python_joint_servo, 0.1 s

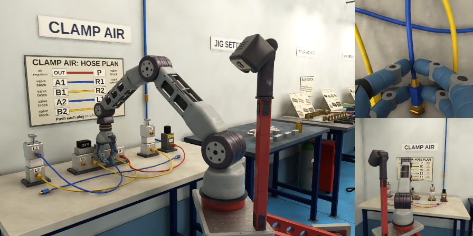R joints 40 42 84 1 56 -76, 777 -406 53, -2 3 -100, 82 58 0, 2, tips 19 -10 148, 18 8 147, -18 15 146, -18 -11 146. Torso joints 386. Base. Camera 524 997 474, -7 -99 -15, -100 7 -1
arm.servo_j([0.701, 0.737, 1.466, 0.016, 0.973, -1.326])
arm.gripper.move(0.002)
arm.move_thumb(0.019, -0.010, 0.148)
arm.move_index(0.018, 0.008, 0.147)
arm.move_middle(-0.018, 0.015, 0.146)
arm.move_ring(-0.018, -0.011, 0.146)
torso.move(0.386)
base.move(0.000, 0.000, 0.000)

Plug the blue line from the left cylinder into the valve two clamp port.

arm.servo_j([0.703, 0.749, 1.441, 0.015, 0.977, -1.326])
arm.gripper.move(0.000)
arm.move_thumb(0.018, 0.027, 0.123)
arm.move_index(0.018, -0.041, 0.108)
arm.move_middle(-0.018, -0.030, 0.114)
arm.move_ring(-0.018, 0.033, 0.112)
